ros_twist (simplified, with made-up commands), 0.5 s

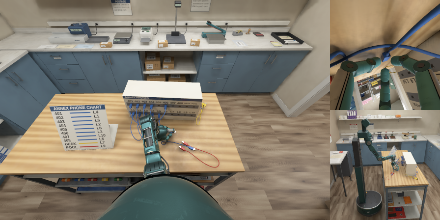R 550 -39 30, 45 -62 -64, 74 -14 65, 20, tips 0 -18 152, 19 11 152, -14 8 152. Base. Head 0 50. Camera 107 0 787, 64 0 -77, 0 -100 0

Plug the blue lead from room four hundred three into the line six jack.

twist: {linear: {x: 0.014, y: -0.011, z: -0.012}, angular: {x: -0.15, y: 0.41, z: 0.04}}
gripper: {position: 0.021}
thumb: {thumb_x: 0.000, thumb_y: 0.000, thumb_z: 0.000}
index: {index_x: 0.000, index_y: 0.000, index_z: 0.000}
middle: {middle_x: 0.000, middle_y: 0.000, middle_z: 0.000}
cmd_vel: {linear: {x: 0.000, y: 0.000}, angular: {z: 0.000}}
head: {pan: 0.00, tilt: 0.00}
